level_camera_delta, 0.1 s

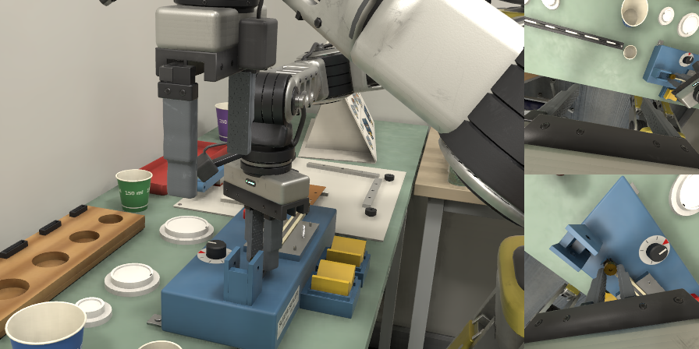R 15 355 721, 1 100 0, -66 1 75, 21. L -33 149 477, 0 100 0, 31 0 95, 110. Base. Camera 1261, 1 32 95, 100 -4 0

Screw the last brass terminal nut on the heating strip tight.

R501500498500527500497 L500500500 B500500500
